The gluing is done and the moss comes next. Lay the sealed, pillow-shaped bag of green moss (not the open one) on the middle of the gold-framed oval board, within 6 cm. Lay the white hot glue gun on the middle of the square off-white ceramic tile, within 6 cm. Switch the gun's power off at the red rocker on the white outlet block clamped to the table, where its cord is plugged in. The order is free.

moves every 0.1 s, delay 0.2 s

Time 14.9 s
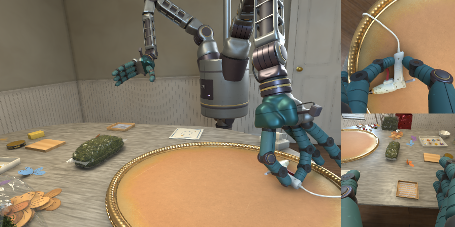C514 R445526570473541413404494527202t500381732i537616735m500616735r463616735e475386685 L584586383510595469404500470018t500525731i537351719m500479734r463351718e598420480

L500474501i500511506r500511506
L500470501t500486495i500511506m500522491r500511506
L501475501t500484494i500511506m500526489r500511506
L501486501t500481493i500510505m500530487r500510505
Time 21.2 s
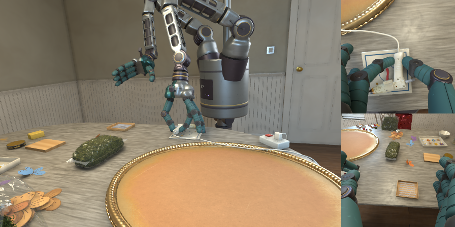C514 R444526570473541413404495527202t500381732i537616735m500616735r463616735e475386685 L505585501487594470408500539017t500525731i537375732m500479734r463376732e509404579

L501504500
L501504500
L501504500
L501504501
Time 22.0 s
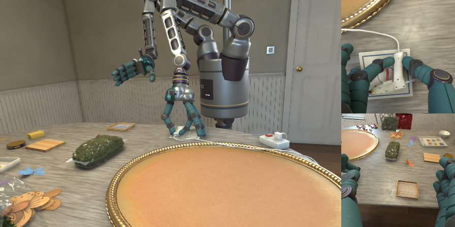C514 R445526570473541413404495527202t500381732i537616735m500616735r463616735e475386685 L505589501487594470408499539017t500525731i537375732m500479734r463376732e507409580

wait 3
Lt500485495m500525490
Lt500497499m500504499
Lt500501500m500499500
Lt500501500m500499500
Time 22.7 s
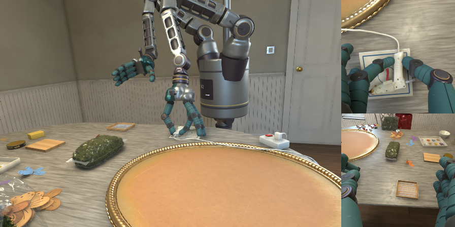C514 R444526570473541413404495527202t500381732i537616735m500616735r463616735e475386685 L505589501487595470408500539018t500525731i537375732m500479734r463376732e507409580

Lt500502499m500499499
Lt500502500m500498500
Lt500508500i500487493m500492500r500487493
Lt500510500i500478488m500491500r500475486
Lt500510501i500474484m500494500r500473485
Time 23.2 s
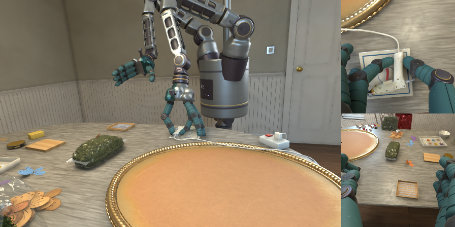C514 R444526570473541413404495527202t500381732i537616735m500616735r463616735e475386685 L505589501487595470408500539023t500528731i537375732m500476734r463376732e507409580

Lt500508501i500479486r500476484
Lt500503500i500483487r500485488
Lt500498500i500488491r500493494
Lt500496500i500493494r500494494
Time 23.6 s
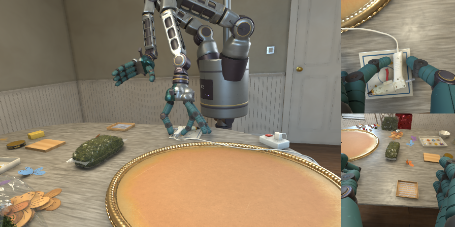C514 R444526570473541413404495527202t500381732i537616735m500616735r463616735e475386685 L505589501487594470408500539041t500538732i537349717m500468734r463345715e507409580

Li500497497r500494494
Lr500494494
L501496500t500503500m500496500r500494494
L501487500i500496496
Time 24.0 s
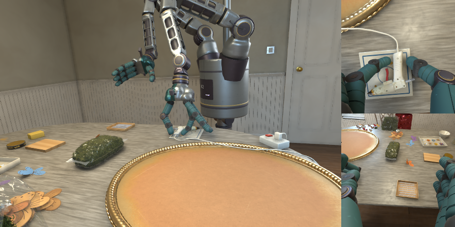C514 R444526570473541413404495527202t500381732i537616735m500616735r463616735e475386685 L505589501487594470408500539039t500536732i537340710m500468734r463342713e507409580

L501477500t500504500i500496496m500496500
L501467500t500508500i500496496m500492500r500493494
L500461499t500513500i500496496m500487500r500493494
L495457497t500517500i500491492m500483500
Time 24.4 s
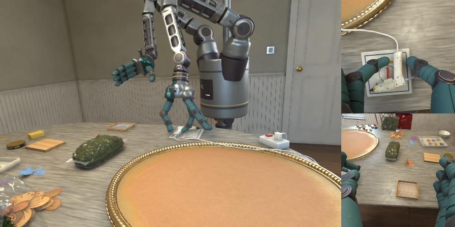C514 R444526570473541413404495527202t500381732i537616735m500616735r463616735e475386685 L505584501487594470408499539045t500538732i537344713m500465734r463343713e510403580

L488457494t500518500m500482500r500496496
L479460489500500500500t500518500i500491492m500482500
L470466483500500501500t500519500i500494494m500482500r500497497
L462476479t500519500i500494495m500482500r500495496e538484438
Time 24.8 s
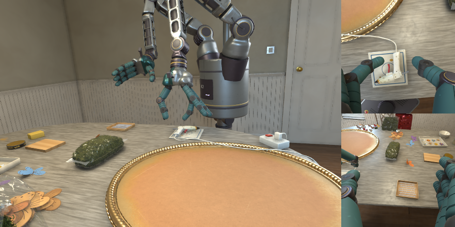C514 R444526570473541413404495527202t500381732i537616735m500616735r463616735e475386685 L502566500487594469408500539079t500554732i537341712m500447735r463338709e524384573

L457484477501501502500t500519500m500482500e525499444
L456491477501501503500t500519500m500483500r500498498e513510453
L456494477500501504500t500520500i500497497m500483500e505516461
L456496477500500504500t500516500m500483500e499519468
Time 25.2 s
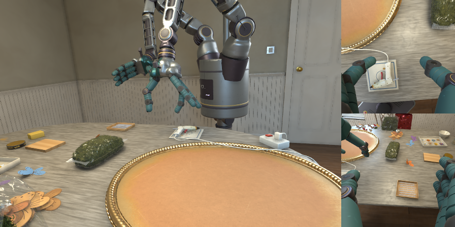C514 R445526570473541413404495527202t500381732i537616735m500616735r463616735e475386685 L487555492487594469408500539124t500576732i537338709m500424735r463336707e539375552

L455496477500500504500t500518500m500482500e495521474
L455496478500501504500t500518500i500496496m500482500e493523477
L455497478499501505500t500522499m500483499
L455498477499501505500m500488499
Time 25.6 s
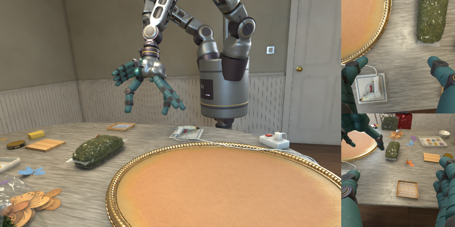C514 R445526570473541413404494527202t500381732i537616735m500616735r463616735e475386685 L468553481485594468408498539167t500598733i537339710m500402735r463336707e541382538

L455500477t500507500
L455503477499501504500t500503500e484533485
L456507478e481536489
L459511480499501505500e481538491
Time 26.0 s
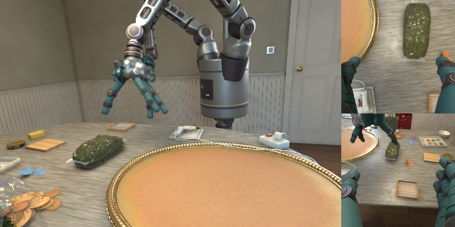C514 R445526570473541413404494527202t500381732i537616735m500616735r463616735e475386685 L448553471483593468408496539202t500618732i537339709m500384734r463336707e537394529

L464514482e482538493
L472516486e484535495
L479513491e487528497
L490508496e492516500
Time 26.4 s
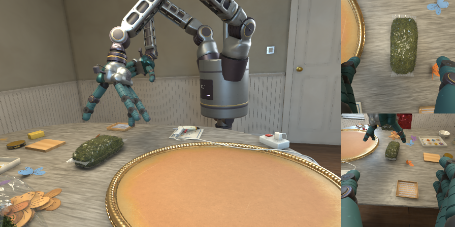C514 R444526570473541413404494527202t500381732i537616735m500616735r463616735e475386685 L431557461481593469408495539202t500620732i537339709m500384734r463336707e530409523

L497502499498501503500e496506501
hold
hold
hold
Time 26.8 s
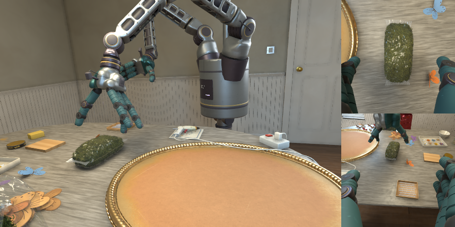C514 R445526570473541413404494527202t500381732i537616735m500616735r463616735e475386685 L425561458479592468408493540202t500620732i537339709m500384734r463336707e527416522

L501499501
L501499502
L500498502
L500498501
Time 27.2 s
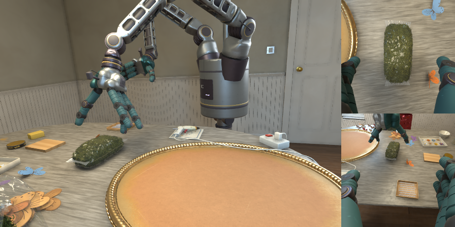C514 R444526570473541413404495527202t500381732i537616735m500616735r463616735e475386685 L425561458478592467409493540202t500620732i537339709m500384734r463336707e527416523

hold
hold
hold
Li500499499r500503503
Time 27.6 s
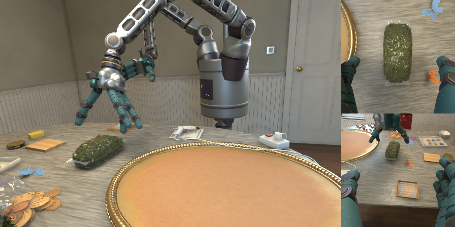C514 R445526570473541413404495527202t500381732i537616735m500616735r463616735e475386685 L425562458478592467409493540202t500620732i537339709m500384734r463336707e527416523

Li500507506r500516512
Li500529519r500531521
Li500531519r500538522
Li500533516r500529515
Lr500518508
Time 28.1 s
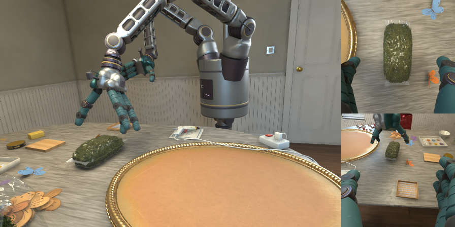C514 R445526570473541413404495527202t500381732i537616735m500616735r463616735e475386685 L425562458478592467409492540202t500620732i537350718m500384734r463352719e527416523

hold
hold
L499508498t500499500i500503500m500502500r500502500
L497518495t500493500i500508500m500508500r500507500
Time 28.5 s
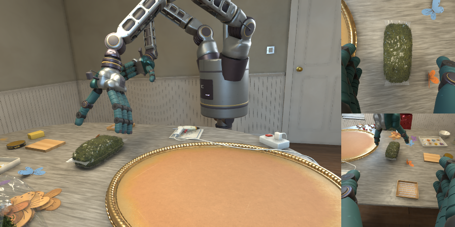C514 R445526570473541413404495527202t500381732i537616735m500616735r463616735e475386685 L425562458478592467409492540202t500620732i537382734m500384734r463382734e527416523

L496526492500501500500t500488500i500512500m500513500r500512500
L496528493t500489500i500512500m500513500r500511500
L498527495499501501500t500491499i500512500m500512500r500511499
L498523498t500493499i500512500m500512500r500511499
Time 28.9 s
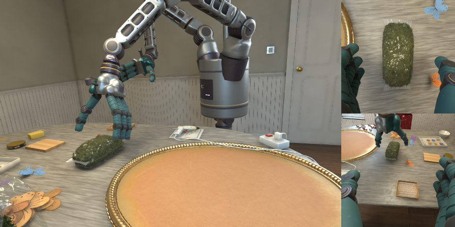C514 R444526570473541413404495527202t500381732i537616735m500616735r463616735e475386685 L423569456479592468409493540192t500613732i537391735m500392734r463390735e525423521

L499518499t500494500i500512500m500512500r500511500
L501515500t500493500i500512500m500505500r500513500
L501508500t500492500i500505500m500506500r500506500
Lt500491500i500504500r500505500
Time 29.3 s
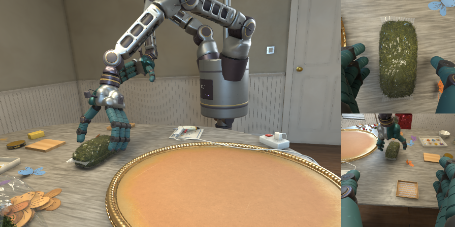C514 R445526570473541413404494527202t500381732i537616735m500616735r463616735e475386685 L422580455479592468409493541166t500602732i537407734m500408734r463405734e523433520

Lt500491499m500504500r500503500
Lt500501500i500503500
Lt500498501i500506501m500505501r500506501
Lt500498500i500505500m500506500r500505500
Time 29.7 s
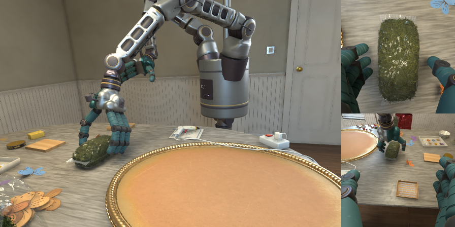C514 R445526570473541413404495527202t500381732i537616735m500616735r463616735e475386685 L422582454478592467409493541151t500593732i537413734m500414734r463413734e522434520

Lt500490500i500509500m500510500r500509500
Lt500487500i500511500m500511500r500511500
Lt500488500i500512500m500512500r500512500
Lt500491500i500512500m500512500r500512500
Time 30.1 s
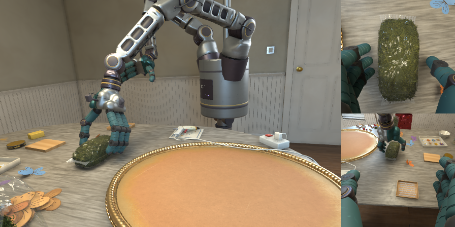C514 R445526570473541413404495527202t500381732i537616735m500616735r463616735e475386685 L422582454478592467409493541141t500589732i537420735m500420734r463420734e522434520

Lt500493500i500512500m500512500r500512500
Lt500492499i500512500m500512500r500512500
Lt500491500i500512500m500512500r500512500
Lt500490500i500512500m500512500r500512500
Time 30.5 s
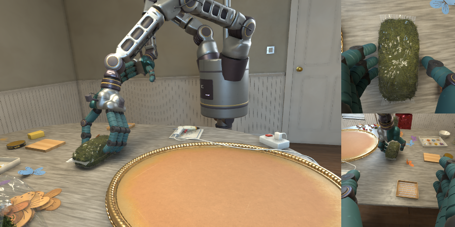C514 R445526570473541413404495527202t500381732i537616735m500616735r463616735e475386685 L422582454478592467409493541114t500578732i537435735m500435735r463435735e522434520

Lt500488500i500510500m500505500r500510500
Lt500488500i500505500m500505500r500505500
Lt500488500i500504500m500505500r500504500
Lt500488500
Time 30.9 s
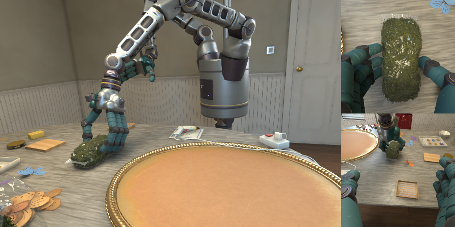C514 R445526570473541413404495527202t500381732i537616735m500616735r463616735e475386685 L422582454478592467409493541092t500567732i537448735m500448735r463448735e522434520

Lt500498500m500501500r500502500
Lt500495499i500505499m500504499r500505499
Lt500491498i500508499m500507499r500508499
L501497500t500489498i500508499m500508499r500509499
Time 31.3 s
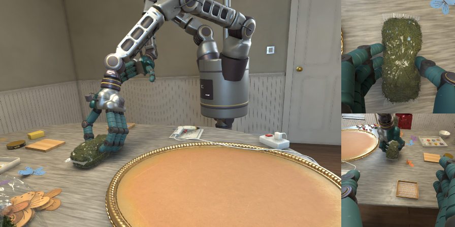C514 R445526570473541413404495527202t500381732i537616735m500616735r463616735e475386685 L422582454478592467409493541078t500557732i537451735m500451735r463450735e522434520

L501491500t500490498i500507499r500507499e498501502
L501483501t500491499i500506499m500506499r500507499
L500475501t500494500
L501470501t500497500i500503500m500503500r500504500
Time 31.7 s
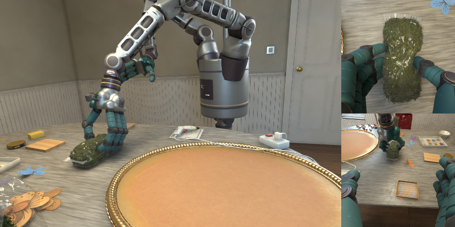C514 R444526570473541413404495527202t500381732i537616735m500616735r463616735e475386685 L422581454478592467409493541067t500552731i537457734m500456734r463456734e522433520

L501468500i500503500
L500470500t500499500
L500481501t500499500i500502500r500502500
Lt500499500
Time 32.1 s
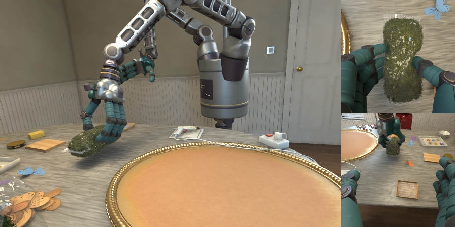C514 R445526570473541413404495527202t500381732i537616735m500616735r463616735e475386685 L422570454477592467409493541064t500550731i537460734m500458734r463459734e525425520

Lt500499500i500501500m500501500
Lt500499500r500501500
hold
Lt500499500
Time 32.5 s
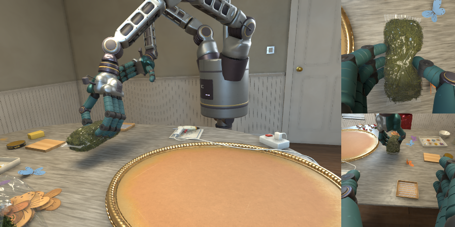C514 R444526570473541413404495527202t500381732i537616735m500616735r463616735e475386685 L422566454478592467409493541066t500552732i537460734m500458734r463459735e526423520

L502497501
L502497501
hold
hold
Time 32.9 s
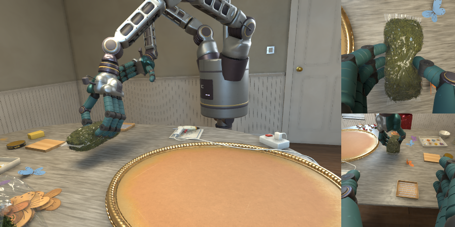C514 R445526570473541413404495527202t500381732i537616735m500616735r463616735e475386685 L422566454478592467409493541067t500553732i537460734m500458734r463458735e526422520

hold
Li500501500
hold
Lm500501500
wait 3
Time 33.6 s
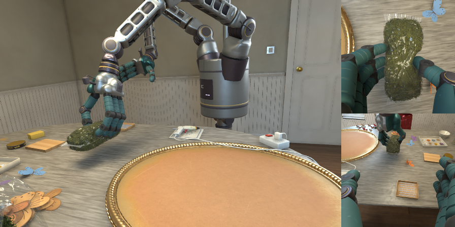C514 R445526570473541413404495527202t500381732i537616735m500616735r463616735e475386685 L422566454478592467409493541067t500554732i537459735m500458734r463458735e526422520

hold
hold
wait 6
L510492496
L519487490e509490495
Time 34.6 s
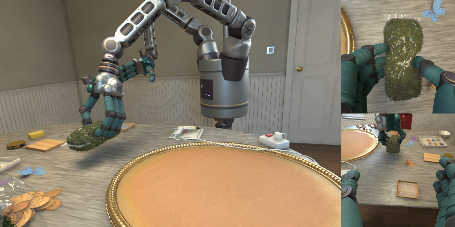C514 R445526570473541413404495527202t500381732i537616735m500616735r463616735e475386685 L422566454478592467409493541068t500554732i537459735m500458735r463458735e526422520

L529484483500499500500e515485491
L536484481e519484487
L541485476501498500500e523483484
L544488475501498500500
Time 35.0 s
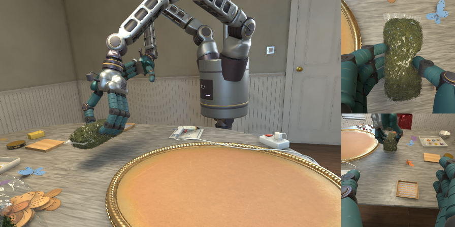C514 R445526570473541413404495527202t500381732i537616735m500616735r463616735e475386685 L429562451478592467409493541068t500554732i537459735m500458735r463458735e530416519

L546492474501498499500
L546494474501498499500
L546495474501498499500
L546496474500498499500
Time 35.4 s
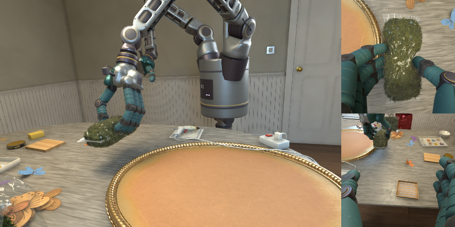C514 R445526570473541413404495527202t500381732i537616735m500616735r463616735e475386685 L448558440478591466408492539068t500554732i537459735m500458735r463458735e541407513

L546497475500497499500e520496487
L545498475e521497487
L545498475501498499500e523499485
L546498474501497499500
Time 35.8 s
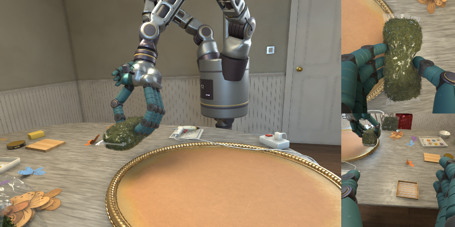C514 R445526570473541413404495527202t500381732i537616735m500616735r463616735e475386685 L467557429479591465407492536068t500554732i537459735m500458735r463458735e553402507

L546498475
L546498475500498500500
L545498475500498500500
L544498475500498500500
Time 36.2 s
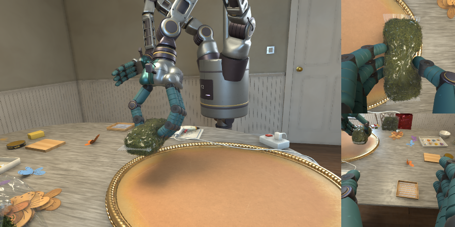C514 R445526570473541413404495527202t500381732i537616735m500616735r463616735e475386685 L487557418481592465406493533068t500554732i537459735m500458735r463458735e564399501

L545502476501498499500
L545506476500498500500e523509485
L543512476500498500500e520512485
L541518478500498500500e519517483
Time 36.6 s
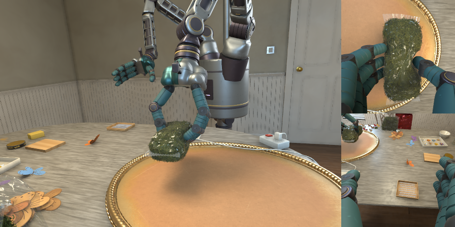C514 R445526570473541413404495527202t500381732i537616735m500616735r463616735e475386685 L507558407482592465405493531068t500554732i537459735m500458735r463458735e577400495

L535524481e515522483
L530528484e511525484
L522528489e505525487
L516525493e500522490
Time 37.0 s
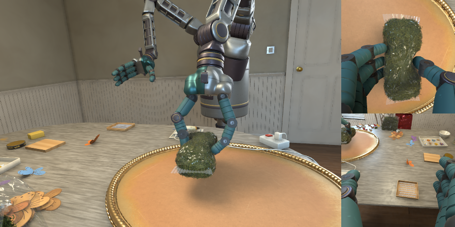C514 R445526570473541413404494527202t500381732i537616735m500616735r463616735e475386685 L524566397483592465404493528068t500554732i537459735m500458735r463458735e587406488

L509520497e496519493
L506515498e495515495
L503507500e495510497
Le494505499
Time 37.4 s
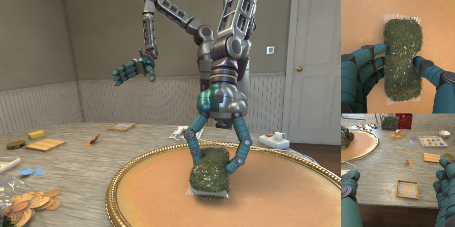C514 R445526570473541413404494527202t500381732i537616735m500616735r463616735e475386685 L532579393483592465404493528068t500554732i537459735m500458735r463458735e590415484

hold
hold
Li500501500m500501500r500501500
L501499501t500504500i500493501m500493501r500493501
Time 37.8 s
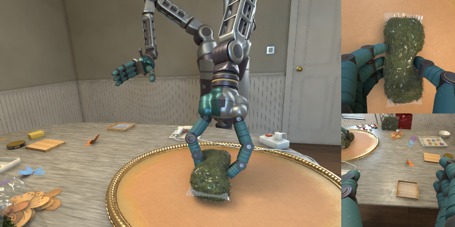C514 R445526570473541413404494527202t500381732i537616735m500616735r463616735e475386685 L533581393483592465404493528068t500554732i537459735m500458735r463458735e589416483

Lt500514500i500479501m500480501r500479501
Lt500520500i500471500m500472500r500471500
Lt500518500i500475499m500477499r500477499
Lt500513499i500486499
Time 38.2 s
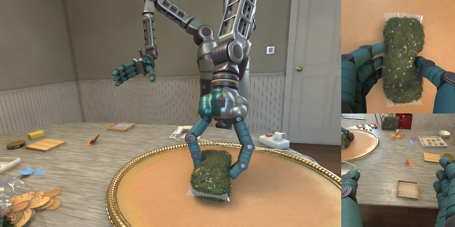C514 R445526570473541413404494527202t500381732i537616735m500616735r463616735e475386685 L533581393483592465404493528081t500559732i537451736m500450736r463450736e589416483

Lt500505499i500495499
hold
L500496501t500502500i500497500m500496500r500496500
L501488503t500508500i500491500m500491500r500491500
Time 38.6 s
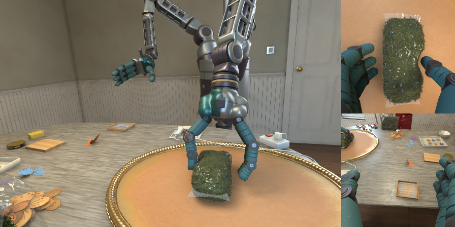C514 R445526570473541413404494527202t500381732i537616735m500616735r463616735e475386685 L533581393483592465404493528121t500577732i537427735m500428735r463428735e589416483

L502479505t500513500i500486500m500486500r500486500
L504469508t500518500i500483500m500484500r500483500
L505463511i500483500m500483500r500483500
L507458514t500512500
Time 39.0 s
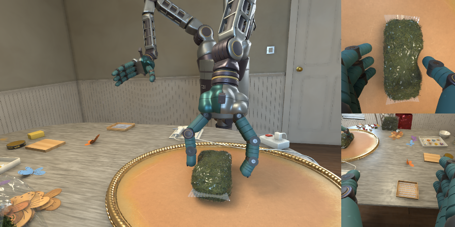C514 R445526570473541413404494527202t500381732i537616735m500616735r463616735e475386685 L533577393483592464404493528136t500583732i537419735m500419735r463419735e589412485

L508455517e514467515
L509455520e515466518
L510456523e517468519
L512461524e518471518
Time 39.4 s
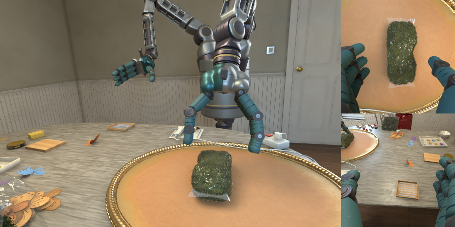C514 R445526570473541413404495527202t500381732i537616735m500616735r463616735e475386685 L536560399482591463404493528167t500598732i537403735m500403735r463403735e594398491

L511465522e517474517
L509472519e514481514
L507480516e511487510
L505489510e506495504
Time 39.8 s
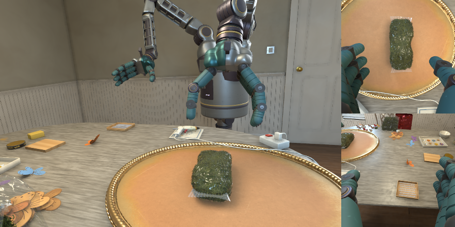C514 R445525570473541413404494527202t500381732i537616735m500616735r463616735e475386685 L540544408482591463404493528169t500600732i537402735m500402735r463403735e601382501

L502495504e502501499
Le501504496
hold
hold
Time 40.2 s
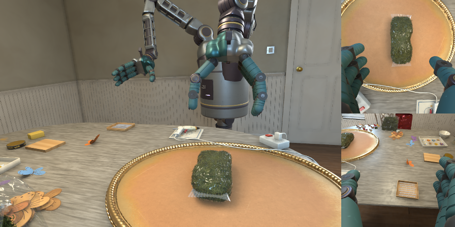C514 R445526570473541413404494527202t500381732i537616735m500616735r463616735e475386685 L542538412483592464404493528169t500600732i537402735m500402735r463403735e603378505

hold
hold
hold
L499497502
hold
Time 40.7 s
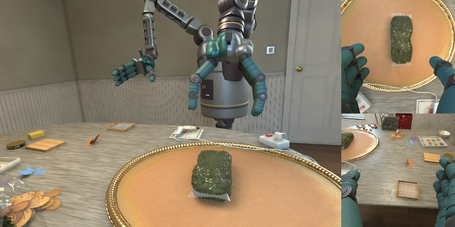C514 R445526570473541413404494527202t500381732i537616735m500616735r463616735e475386685 L542539412483592465404493528169t500600732i537402735m500402735r463403735e604378505

hold
hold
hold
hold
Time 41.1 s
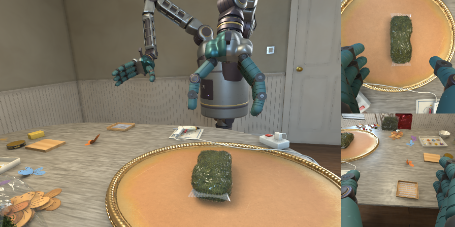C514 R445526570473541413404494527202t500381732i537616735m500616735r463616735e475386685 L542538412483592465404493528169t500600732i537402735m500402735r463403735e604378505

hold
hold
hold
hold
